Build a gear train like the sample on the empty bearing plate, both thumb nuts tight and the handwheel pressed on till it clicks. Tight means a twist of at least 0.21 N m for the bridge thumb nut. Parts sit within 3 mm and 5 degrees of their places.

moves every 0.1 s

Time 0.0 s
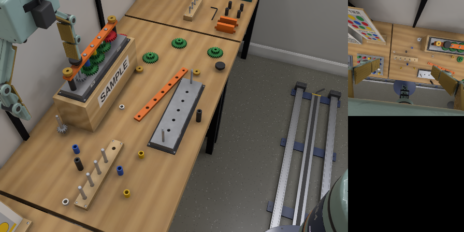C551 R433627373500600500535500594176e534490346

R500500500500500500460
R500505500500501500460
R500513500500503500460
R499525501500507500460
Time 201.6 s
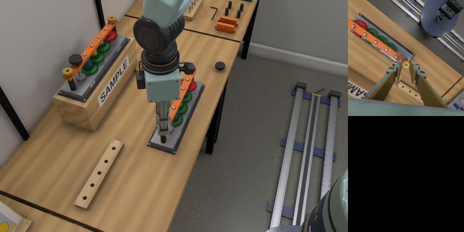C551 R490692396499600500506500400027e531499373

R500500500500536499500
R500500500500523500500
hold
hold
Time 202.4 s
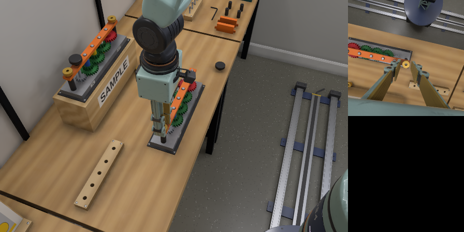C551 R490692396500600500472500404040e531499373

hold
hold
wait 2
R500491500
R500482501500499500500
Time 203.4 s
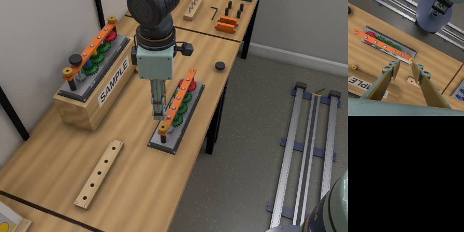C551 R488679402500600500496500400046e539493372

R490485537500462498500
R491487537500462498500
R491489537501462499500
R490491537502462499500
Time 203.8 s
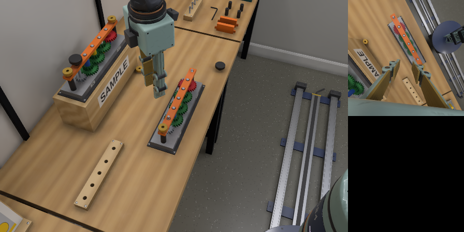C551 R484673418502600500551499414046e541494378

R490492537502462499500
R490493537502463499500
R490494537503463500500
R490495536503463500500
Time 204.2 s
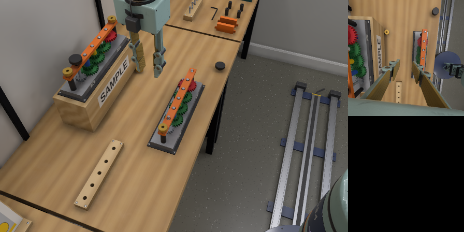C551 R479669436502600503592499461046e541497384

R490496535503463500500
R490497536503464501500
R491498535503465501500
R491499533503465501500
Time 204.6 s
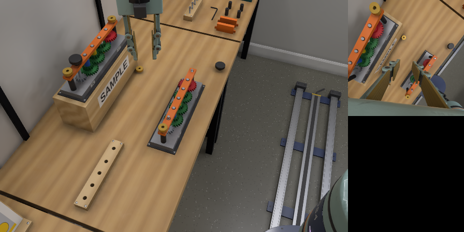C551 R476668449500600505600500508046e540501391

R491500533503466501500
R491500533502466501500
R491503533502466501500
R491506533502467502500
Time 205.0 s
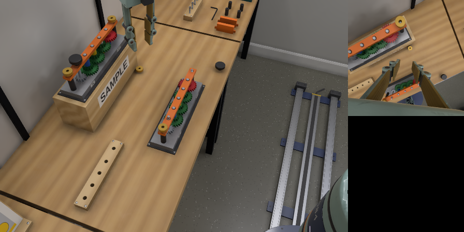C551 R471669465496600505579500561046e539506398

R492507531502468502500
R492511531502467502500
R491517530502468502500
R494527523502477502500
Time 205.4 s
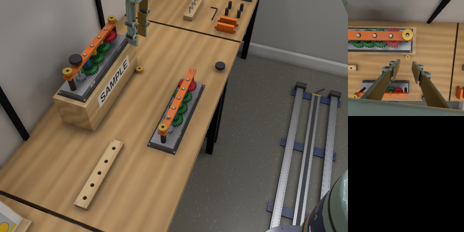C551 R467674478492600503542500591046e538514408

R496537514502487502500
R498546505502494502500
R500551501
R501549499501501501500
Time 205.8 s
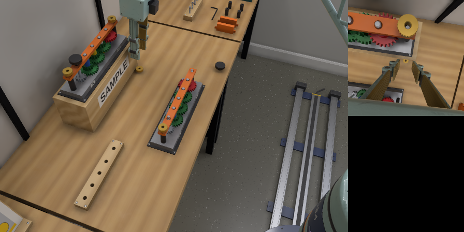C551 R467694480491600503534500594046e532525416

R501541499
R500531499
R500521499
R500511499
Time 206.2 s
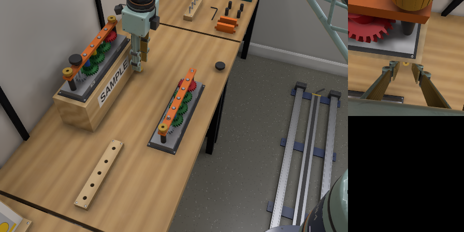C551 R467706480491599503535500594046e528533421

hold
hold
hold
R500507500
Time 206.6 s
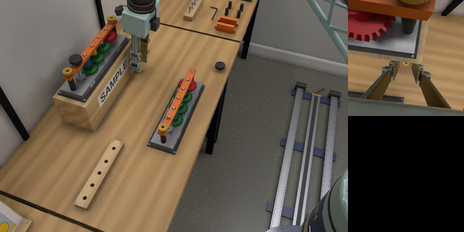C551 R467706480490599504535500594046e528533421

R500514500
R500516500
R500512500
R500506500
